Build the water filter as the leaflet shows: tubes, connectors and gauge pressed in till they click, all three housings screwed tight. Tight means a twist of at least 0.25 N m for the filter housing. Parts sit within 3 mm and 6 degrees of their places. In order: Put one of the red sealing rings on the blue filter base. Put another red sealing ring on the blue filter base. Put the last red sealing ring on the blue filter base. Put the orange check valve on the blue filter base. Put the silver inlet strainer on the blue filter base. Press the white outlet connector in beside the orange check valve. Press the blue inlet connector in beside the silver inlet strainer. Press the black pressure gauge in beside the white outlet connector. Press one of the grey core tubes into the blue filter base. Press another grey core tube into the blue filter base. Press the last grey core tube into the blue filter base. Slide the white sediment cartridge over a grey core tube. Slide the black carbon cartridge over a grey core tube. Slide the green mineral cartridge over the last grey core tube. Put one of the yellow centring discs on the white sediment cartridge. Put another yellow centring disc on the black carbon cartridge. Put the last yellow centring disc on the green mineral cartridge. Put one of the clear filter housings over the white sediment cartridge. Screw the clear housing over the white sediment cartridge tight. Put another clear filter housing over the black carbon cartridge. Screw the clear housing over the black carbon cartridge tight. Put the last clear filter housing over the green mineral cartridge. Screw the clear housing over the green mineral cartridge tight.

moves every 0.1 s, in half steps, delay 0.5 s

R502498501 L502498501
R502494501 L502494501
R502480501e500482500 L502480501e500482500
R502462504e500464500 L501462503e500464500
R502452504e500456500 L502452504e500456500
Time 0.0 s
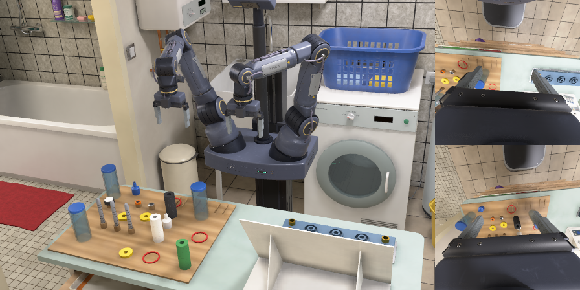C528 R445706689500600500593500462110e450648767 L512710666500600500593500462110e581646704

R501450503e500458500 L503450502e500458500
R502452501e499460497 L502454501e500460500
R502466501e498460499 L502466501e498460499
R502482501e500468500 L501482503e498468499
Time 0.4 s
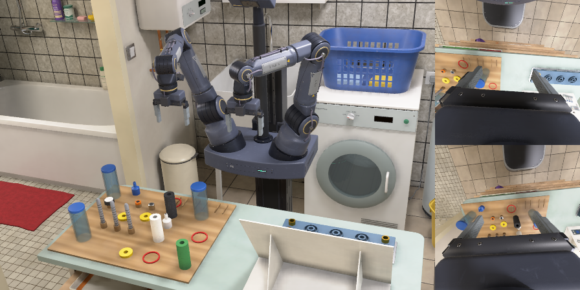C528 R445701689500600500593500462110e450644767 L512706666500600500593500462110e581642704

hold
hold
hold
hold
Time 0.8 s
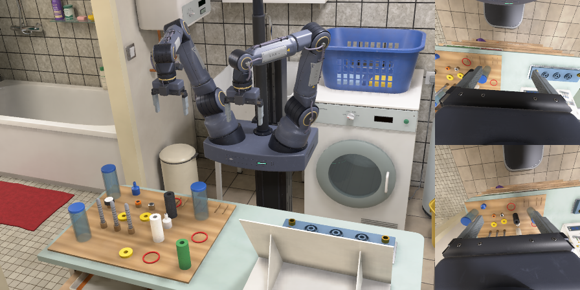C528 R445693689500600500593500462110e450637767 L512697666500600500593500462110e581635704

hold
L502498501 B501501504
B503502513
B505503523
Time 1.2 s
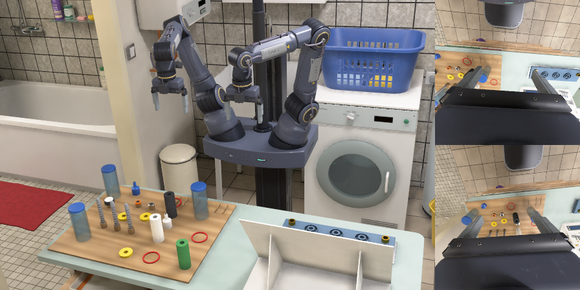C528 R444692689500600500593500462110e450633767 L512696666500600500593500462110e581631704

B507504533
B509506543
B511508552
B512509560
B514510566
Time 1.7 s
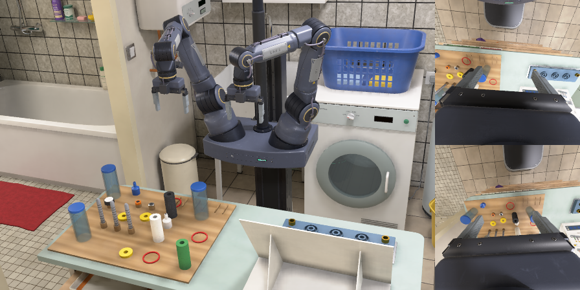C528 R446691687500600500593500464110e450633765 L514696665500600500593500464110e582631704

B515511572
B515511574
B516511577
B516511578
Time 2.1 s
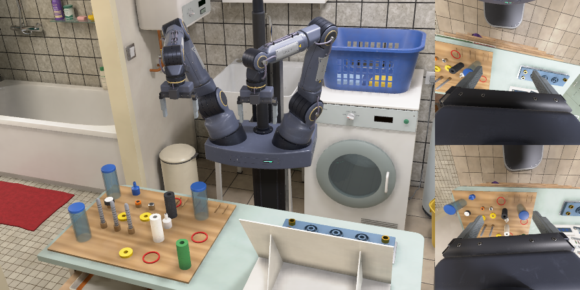C528 R456692672500600500597500476110e451633750 L527696659500600500597500476110e589631706

B516512578
B516512575
B515511571
B513509566
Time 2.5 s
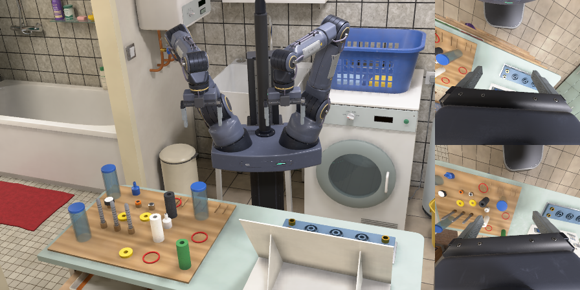C528 R479692650500600500600500497110e456633725 L551696653500600500600500497110e602631712

B512509561
B511508554
B510506545
B508505535
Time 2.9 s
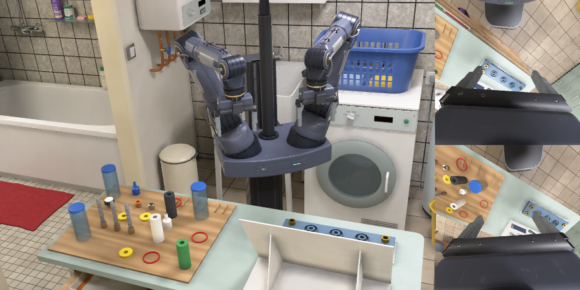C528 R513692631500600500597500524110e473633695 L581696652500600500597500524110e615631724

B506504526
B503502515
B502499505
B506493501
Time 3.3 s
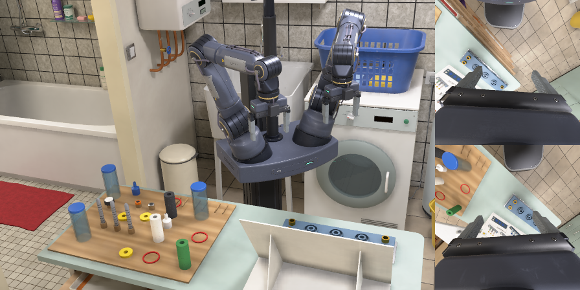C528 R537691623500600500591500541110e485633680 L601696657500600500591500541110e621631733

B511486500
B512485500
hold
hold
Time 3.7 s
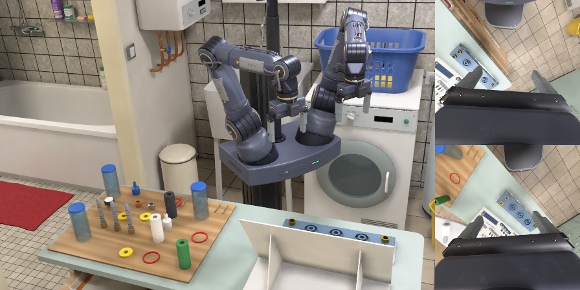C528 R547691622500600500588500547110e490633676 L608696659500600500588500547110e623631735

hold
hold
hold
hold
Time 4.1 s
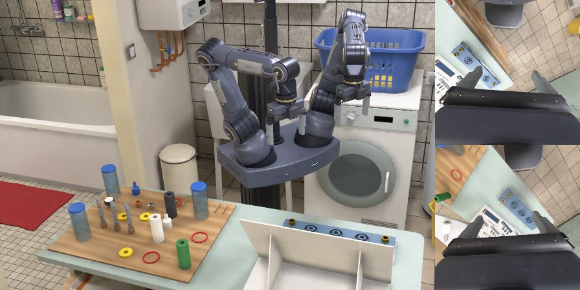C528 R544692614500600501588500547110e488633669 L605696652500600501588500547110e620631729

hold
hold
R489502505500502500466 L505498511498502499500
R475506505498506499500 L511500519498506499500
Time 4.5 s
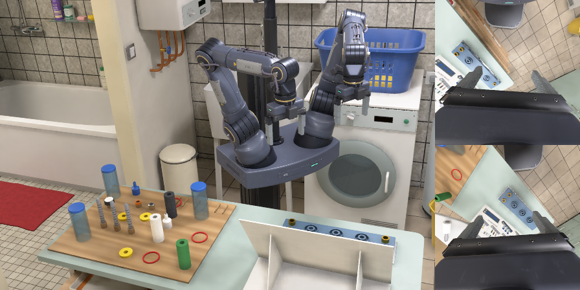C528 R544691616500600500588500547110e488633670 L605696653500600500588500547110e620631730

R453510512497510498500 L520500535497512498500
R433514518496514499500 L532500550494516498500
R415518520496518499500 L544500568492520497500
R402520521496522499500 L550502579492526497500
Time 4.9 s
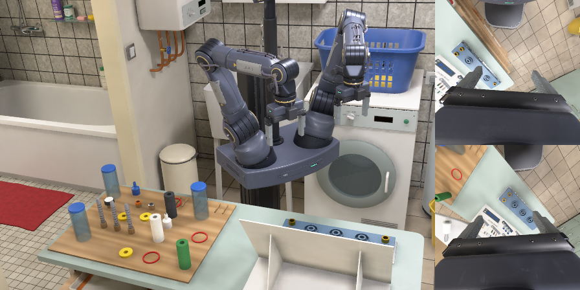C528 R544691616500600500588500547110e488633670 L605696653500600500588500547110e620631730

R399520522494522498500 L550502587492528497500
R397520520494522498500 L551500589492528497500
R395520521494524498500 L553498590492528497500
R397520520494524501500 L552498585491528499500
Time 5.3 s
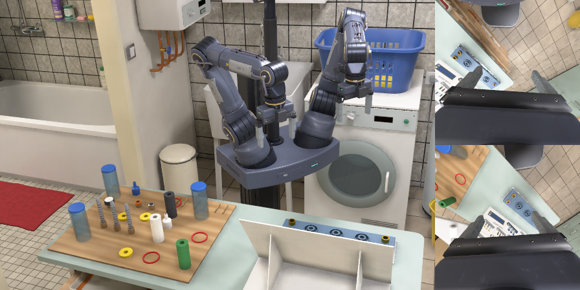C528 R535694617501600498592500540099e483633678 L610696660501600497592500539110e622631738

R397522520494522501500 L551498582491528499500
R399524522494522501500 L547500577491526499500
R396524519494522501500 L540502565494522498500e498546568
R396524519494522501500 L532502550496516499500e502536547
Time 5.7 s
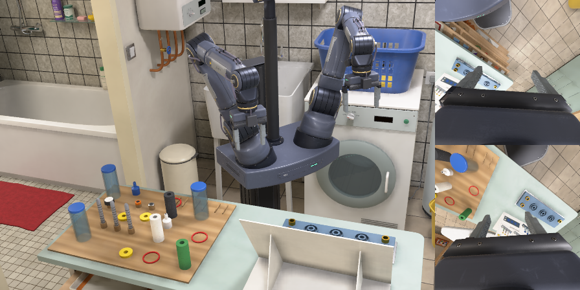C528 R512699621502600494597500524076e477634695 L621696678502600490598500520110e624636762

R394524518494524501500 L522502532498510499500
R396522519493524503500 L512502518500506500500
R396520519493522503500 L506500509500504500500
R398518519493522503500
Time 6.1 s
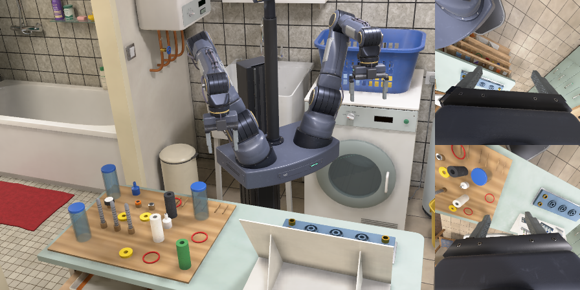C528 R490704626501599489600500507076e477636709 L632696696499598483600500499110e622646783

R397520518495522504500 L502500501
R396522515496522502500
R408518511496520502500
R430512511496516502500
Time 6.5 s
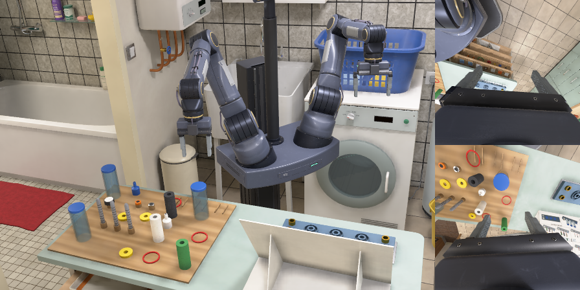C528 R467709630499599485599500489076e480637715 L637697704498598480599500489110e622652791

R454506508498510503500
R472504506498506503500
R486502503
R494500501
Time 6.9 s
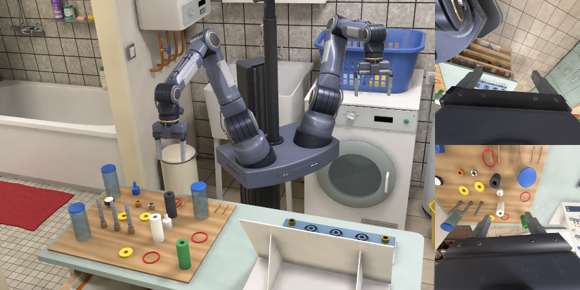C528 R444714634495598481596500473076e481636712 L637697705498598480599500489110e622652792

R498500499
R500500500500502500500
hold
R500498500500500500500
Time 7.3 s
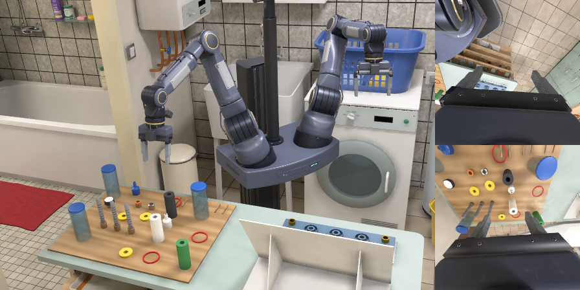C528 R432716636492598480594500465076e480635709 L637697705498598480599500489110e622652792

hold
R500502500
R503508507501496498500
R506518516502490497500
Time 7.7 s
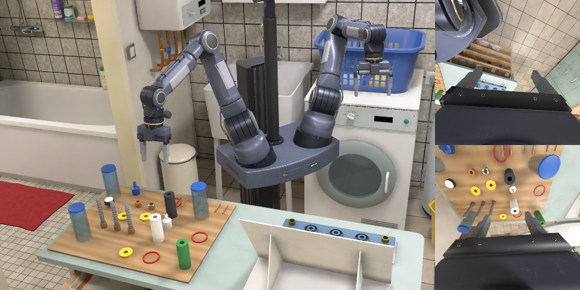C528 R431716637492598480593500464076e480635708 L637697705498598480599500489110e622652792

R509536530505482496500
R511552541508474496500e484512516
R514564550509468494500
R514570555509466494500
R517578557511464495500
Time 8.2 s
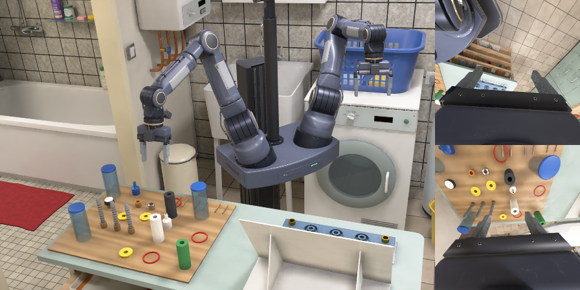C528 R432718638493598480594500466076e480635709 L637697705498598480599500489110e622652792

R521586555512466496500
R517592550511470498500
R512596544509474497500e452522485
R506594531508482498500e441530484
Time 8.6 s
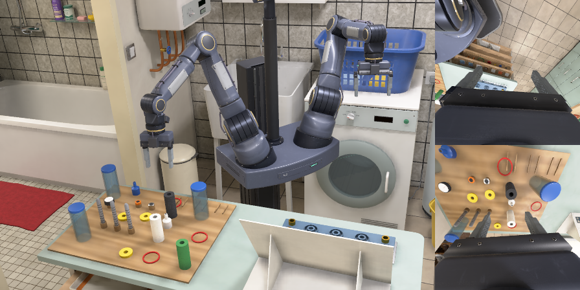C528 R434728646500599484598498483076e477637712 L637697705498598480599500489110e622652792

R504590519504490501500e440534482
R502564508502496501500
R502540504 L501500498
R499518502
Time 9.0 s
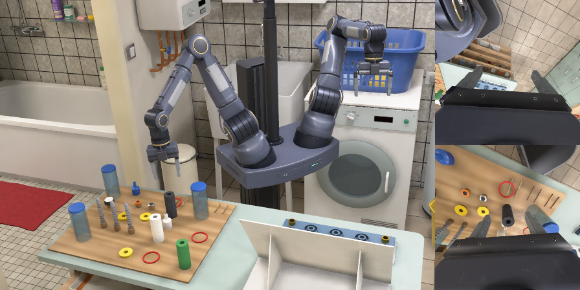C528 R438750659507600494599494511076e468642710 L637697705498598480599500489110e622652792

R499508502
hold
hold
hold
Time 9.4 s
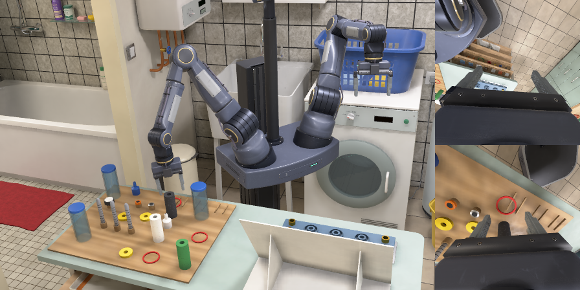C528 R439767663508600497598493518076e457648707 L637697705498598480599500489110e622652791

hold
R501508503
R499520504
R502534504
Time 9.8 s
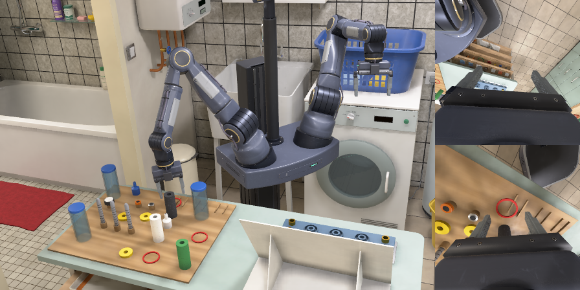C528 R438769663507600497598493518076e456649707 L637697705498598480599500489110e622652791

R503542502
R502538501
R500524500
R502510501
hold
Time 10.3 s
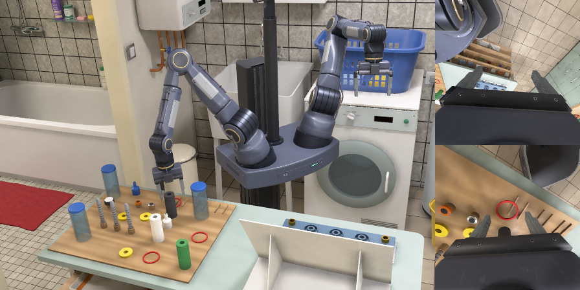C528 R438772664507600497598493518076e455650707 L637697705498598480599500489110e622652791

hold
hold
R501500498500500500474
hold
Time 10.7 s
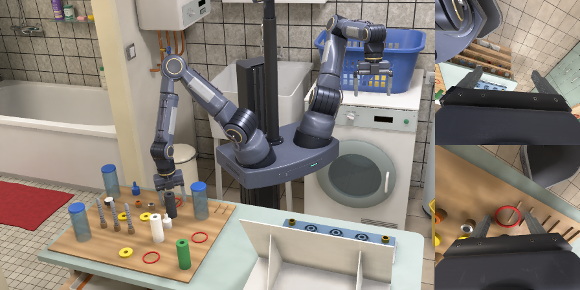C528 R438779664508600497598493518076e449655705 L637697705498598480599500489110e622652791

hold
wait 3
R498492499
R498478499
R503454499
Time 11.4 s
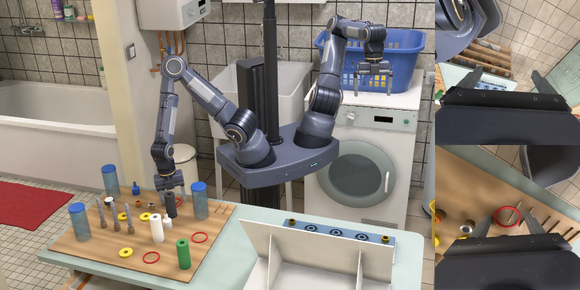C528 R439779664508600497598493518068e449655705 L637697705498598480599500489110e622652791

R507424497
R509404494
R516400491
R527400489500502500500
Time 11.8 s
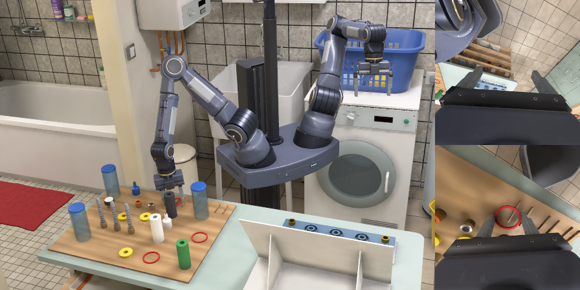C528 R439779664508600497598493518057e449655706 L637697705498598480599500489110e622652791

R539408485
R552420480498502499500e555488547
R569434472498504499500
R583452462498504499500
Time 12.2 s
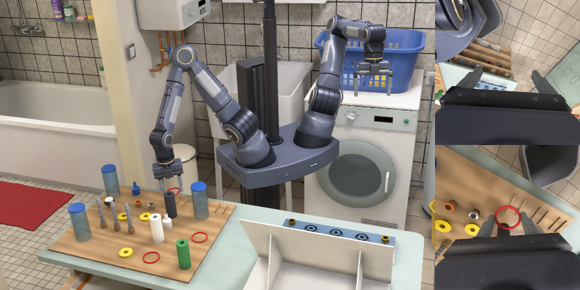C528 R439764663507600497598494518057e461645708 L637697705498598480599500489110e622652791

R595476455498504499500
R598498455498506499500
R599510453498506499500
R597514452496504499500
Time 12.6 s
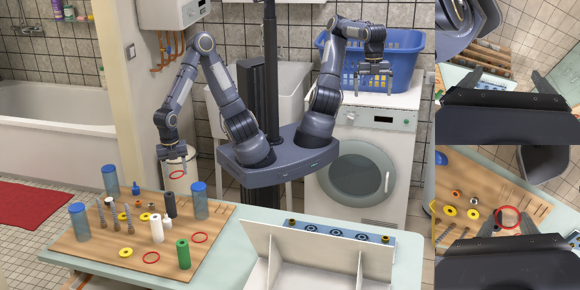C528 R447743660506600497598494516057e477638714 L637697704498598480599500489110e622652791

R599516453496504499500
R598516455498506499500
R599516453498506499500
R596516453496504499500
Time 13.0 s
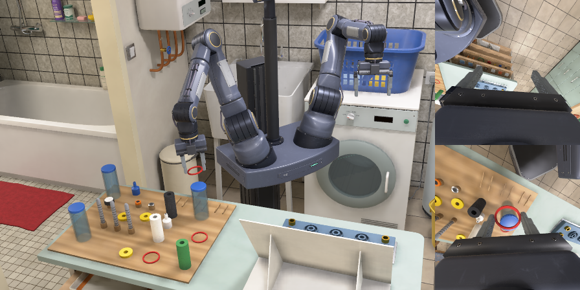C528 R469738650505600496599495512057e482636715 L637697705498598480599500489110e622652791

R596518453496504499500
R597518452498506499500
R599516453498504499500
R602516455496504499500
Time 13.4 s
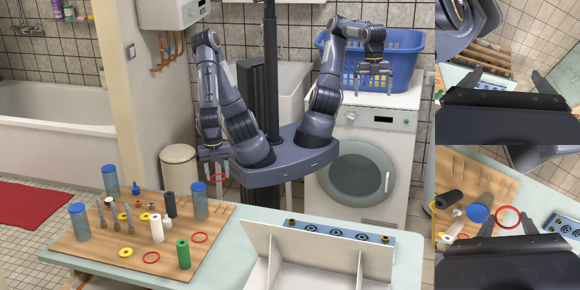C528 R491741639504600494600496508057e481634701 L637697705498598480599500489110e622652791

R599516456496506499500
R599516453
R596514453498504499500
R598514455497506501500
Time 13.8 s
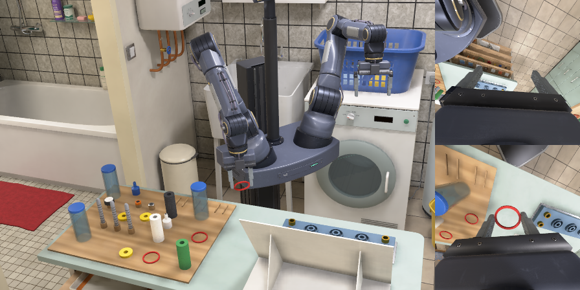C528 R512745629503600493600497505057e483633680 L637697704498598480599500489110e622652791

R595516455497504501500
R595516455497504501500
R597514456497506501500
R598512457
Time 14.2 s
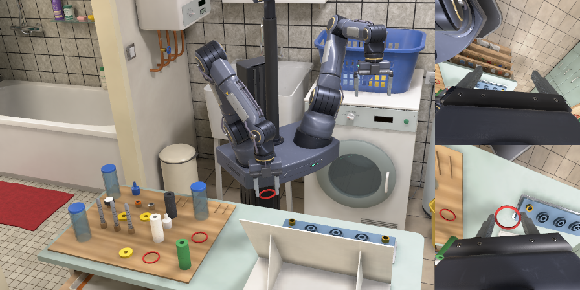C528 R533749619503600491600497502057e492636659 L637697704498598480599500489110e622652791

R597514456497504501500
R594514457497506501500
R594516457
R592518456496504499500
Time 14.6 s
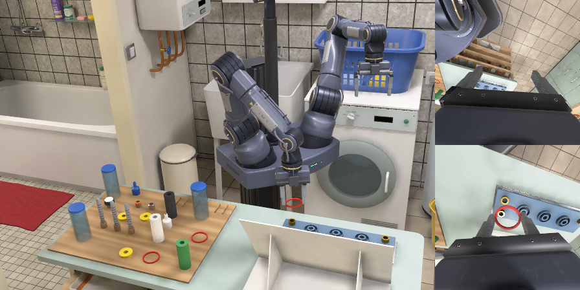C528 R552752611501599490600499498057e503640647 L637697704498598480599500489110e622652791

R591518457496506499500
R584522460
R572530464498504499500
R555534472
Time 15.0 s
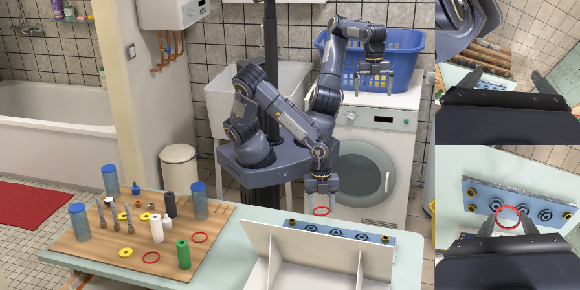C528 R577756600499599489600500494057e524651634 L638697704498598480599500489110e622652791

R530530484
R509522494
R498512499
R496504499
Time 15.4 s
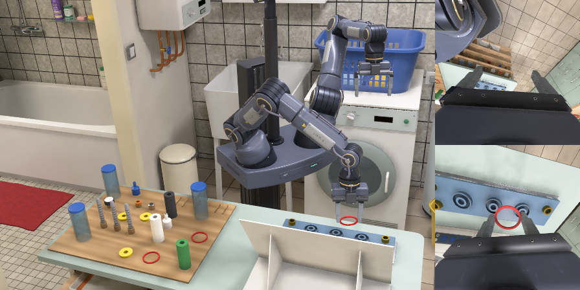C528 R595760591499599487600500491057e537660630 L638697704498598480599500489110e622652791

hold
hold
hold
hold
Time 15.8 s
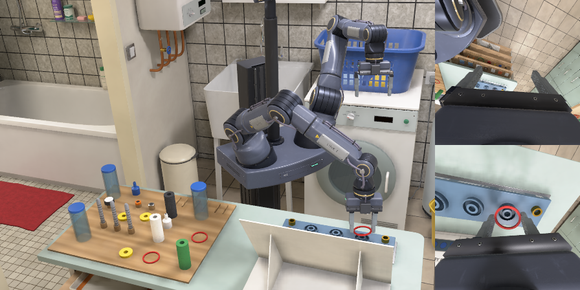C528 R603767587499599487599500490057e545668628 L638697704498598480599500489110e622652792

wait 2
R496496502
hold
R497498501
hold
R497500501501500503500
R497500501505500503500
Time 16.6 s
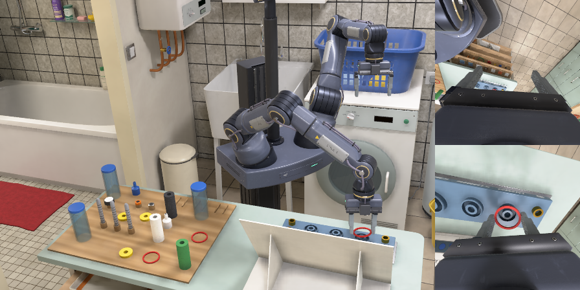C528 R603768587499599487599500490057e545668628 L638697704498598480599500489110e622652792

R498500499510502507500
R497502498515502510500
R499502497515500510500
R498500499513500506500
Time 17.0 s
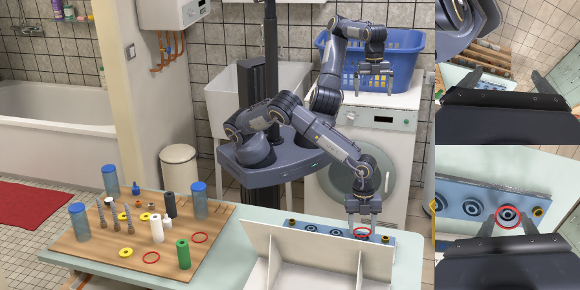C528 R602768587499599487599500490057e545668628 L638697704498598480599500489110e622652792

R497498501507500504500
R497498501503500502500
hold
R497500501
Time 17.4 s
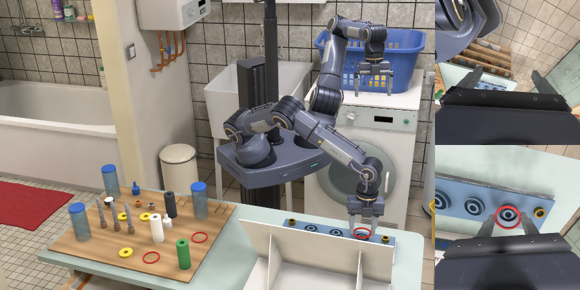C528 R602768586493600496599507489057e547672626 L638697704498598480599500489110e622652792

hold
hold
R499504502
R499510502
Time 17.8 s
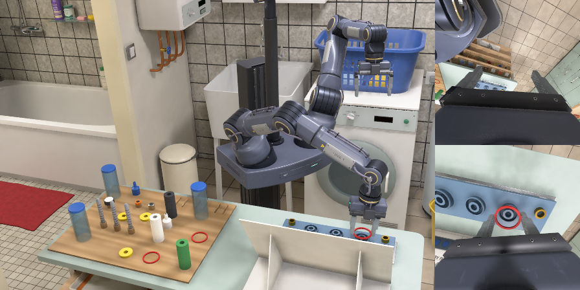C528 R602768586490599501599510489057e549677625 L638697704498598480599500489110e622652792

R497514501
R497512501
R497506501
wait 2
R499504502
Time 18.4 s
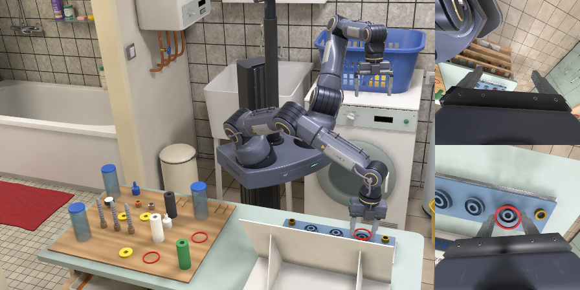C528 R603769586490599501599510489057e549677625 L638697704498598480599500489110e622652792

R499508502
R497510501
R497510501
R497510501500500500500
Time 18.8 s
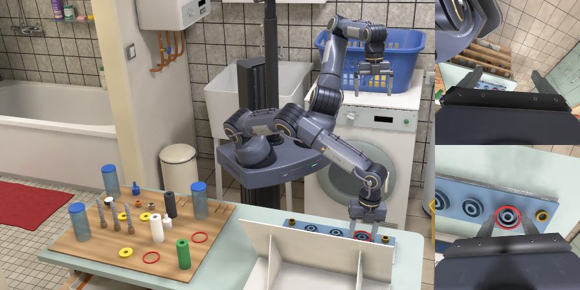C528 R602771586490599501599510489057e549678624 L638697704498598480599500489110e622652792

hold
R497500501500500500504
hold
hold
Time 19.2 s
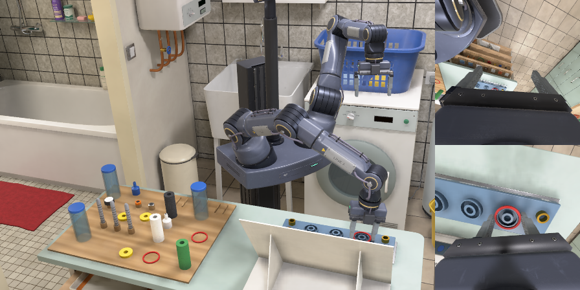C528 R602773586490599501599510489057e550679624 L638697704498598480599500489110e622652792

hold
hold
hold
hold
R497500501500500500519
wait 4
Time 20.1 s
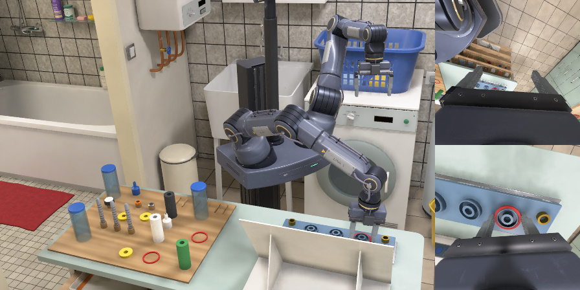C528 R602774586490599501599510490057e550680624 L638697704498598480599500489110e622652791

hold
R501488503
R498470503
R480448508499502502500
R457436514500502500500
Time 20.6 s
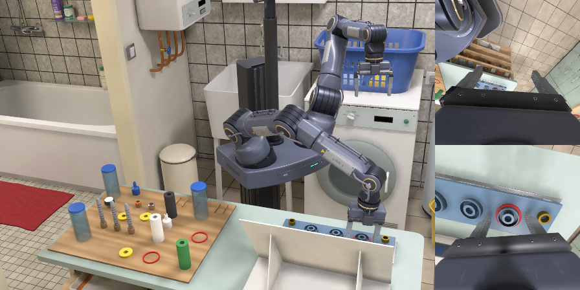C528 R602774586490599501599510490076e549680624 L638697704498598480599500489110e622652791

R430442523501504498500e432432508
R406462529501504498500
R396480529498506499500
R392492532499506497500
R391500533501506498500
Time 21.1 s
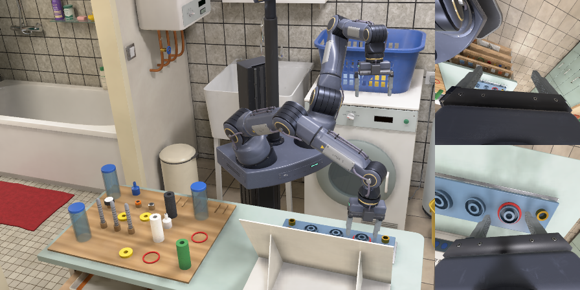C528 R600766587489599501599511489076e545671626 L638697704498598480599500489110e622652792

R392504532
R393504530501504498500
R394502525501506498500
R393500523500506500500
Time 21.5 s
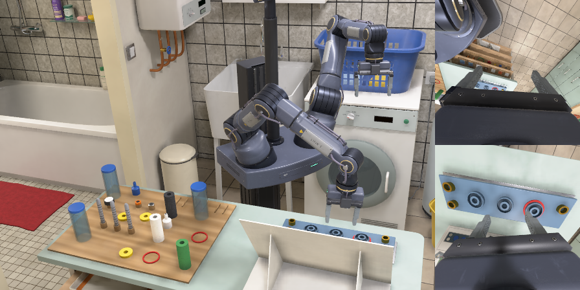C528 R580759593491600500599509485076e527657629 L638697704498598480599500489110e622652792

R395500521498504499500
R388502517499506497500
R388504512501506498500
R387504507501504498500e441490528
